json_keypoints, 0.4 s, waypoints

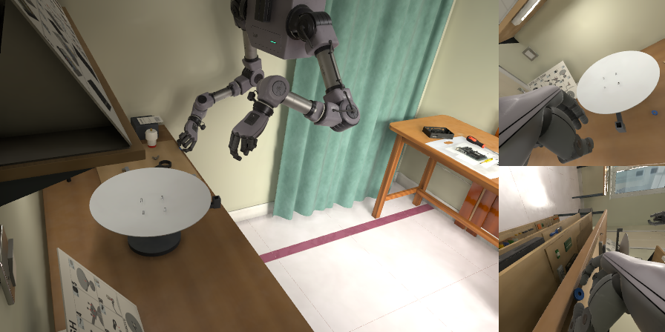R 371 -194 12, 75 -10 -65, 14 99 0, 17, tips 16 24 108, 23 69 110, 5 44 74, -11 40 66, -27 38 60. L 462 419 307, 0 0 -100, -98 -20 0, 23, tips 15 -28 124, 22 -66 125, 5 -66 125, -11 -40 66, -27 -38 60. Base. Camera 1072 1237 857, -54 -68 -50, -81 58 9
{"right": {"points": [280.5, -181.4, 89.8, 368.0, -212.1, 11.5, 373.1, -175.3, 11.5], "thumb": [15.8, 24.1, 108.4], "index": [22.9, 69.0, 109.6], "middle": [5.0, 43.6, 74.3], "ring": [-11.3, 39.7, 65.9], "little": [-27.0, 37.6, 59.8]}, "left": {"points": [461.4, 418.9, 427.2, 440.5, 415.0, 307.2, 482.6, 423.4, 307.3], "thumb": [15.2, -27.9, 123.8], "index": [22.2, -66.2, 125.1], "middle": [5.0, -65.5, 125.2], "ring": [-11.3, -39.9, 65.9], "little": [-27.0, -37.6, 59.6]}, "base": [0.0, 0.0, 0.000]}

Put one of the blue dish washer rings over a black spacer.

{"right": {"points": [286.1, -180.8, 84.9, 373.6, -211.7, 6.6, 378.8, -174.7, 6.6], "thumb": [15.7, 24.0, 108.4], "index": [22.8, 69.1, 109.7], "middle": [5.0, 43.6, 75.0], "ring": [-11.4, 39.6, 65.9], "little": [-27.0, 37.6, 59.9]}, "left": {"points": [461.2, 419.1, 427.2, 440.3, 415.1, 307.2, 482.4, 423.5, 307.2], "thumb": [15.2, -28.0, 124.2], "index": [22.2, -66.0, 125.1], "middle": [5.0, -65.4, 125.2], "ring": [-11.5, -39.8, 65.7], "little": [-27.1, -37.8, 60.0]}, "base": [0.2, 0.0, 0.000]}
